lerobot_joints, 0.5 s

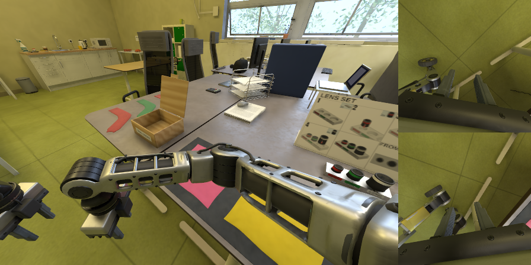R joints 66 -10 -82 82 65 -98 15, 341 133 69, 0 0 -100, 96 -27 0, 42. L joints 92 71 -108 106 -94 74 -70, 401 351 70, 0 -1 -100, 96 -27 0, 42. Torso joints 338. Base. Camera 124 -25 498, 78 -23 -58, -28 -96 0
{"right_j1.pos": 66.2, "right_j2.pos": -9.6, "right_j3.pos": -82.4, "right_j4.pos": 82.3, "right_j5.pos": 65.1, "right_j6.pos": -97.6, "right_j7.pos": 14.6, "right_grip.pos": 38, "left_j1.pos": 91.8, "left_j2.pos": 70.9, "left_j3.pos": -108.2, "left_j4.pos": 106.0, "left_j5.pos": -93.7, "left_j6.pos": 74.1, "left_j7.pos": -70.3, "left_grip.pos": 38, "t1.pos": 338.0, "forward.pos": 0.0, "left.pos": 0.0, "turn_left.pos": 0.0}

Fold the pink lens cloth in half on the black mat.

{"right_j1.pos": 66.2, "right_j2.pos": -9.5, "right_j3.pos": -82.3, "right_j4.pos": 82.5, "right_j5.pos": 65.1, "right_j6.pos": -97.6, "right_j7.pos": 14.6, "right_grip.pos": 38, "left_j1.pos": 91.8, "left_j2.pos": 70.8, "left_j3.pos": -108.2, "left_j4.pos": 106.0, "left_j5.pos": -93.7, "left_j6.pos": 74.0, "left_j7.pos": -70.2, "left_grip.pos": 38, "t1.pos": 338.0, "forward.pos": -3.5, "left.pos": 0.0, "turn_left.pos": -2.8}
